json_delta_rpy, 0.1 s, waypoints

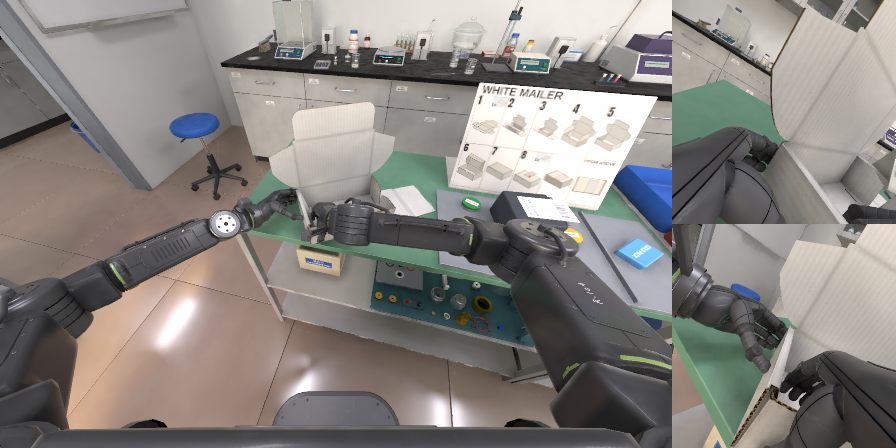R 512 48 833, 15 27 -95, 96 20 21, 55, tips 12 5 105, 17 73 105, 3 73 105, -11 73 102, -24 75 92. L 583 97 849, 8 -96 -28, -100 -8 0, 81, tips 12 9 102, 18 -89 104, 3 -89 105, -10 -90 102, -24 -88 86. Base. Head 0 48. Camera 132 1 1274, 67 0 -75, 0 -100 0

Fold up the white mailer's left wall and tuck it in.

{"right": {"position": {"x": -2.4, "y": 9.5, "z": -2.8}, "rotation": {"roll": 0.2, "pitch": 0.6, "yaw": 0.7}, "grip": 0.67, "thumb": {"thumb_x": 0.1, "thumb_y": 0.1, "thumb_z": 0.0}, "index": {"index_x": 2.6, "index_y": -1.1, "index_z": -0.1}, "middle": {"middle_x": 0.0, "middle_y": 0.1, "middle_z": 0.0}, "ring": {"ring_x": 0.0, "ring_y": -0.1, "ring_z": 0.0}, "little": {"little_x": 0.2, "little_y": -0.3, "little_z": -0.4}}, "left": {"position": {"x": 1.1, "y": -0.7, "z": 0.2}, "rotation": {"roll": -0.2, "pitch": 0.0, "yaw": 0.8}, "thumb": {"thumb_x": 3.4, "thumb_y": -3.1, "thumb_z": 0.7}, "index": {"index_x": 0.0, "index_y": 0.0, "index_z": 0.3}, "middle": {"middle_x": 0.1, "middle_y": -0.2, "middle_z": 0.2}, "ring": {"ring_x": 0.0, "ring_y": -0.1, "ring_z": 0.0}, "little": {"little_x": -0.5, "little_y": -0.2, "little_z": 0.6}}, "base": {"forward": 0.0, "left": -0.4, "turn_left": 0.0}, "head": {"pan": -0.1, "tilt": 0.0}}
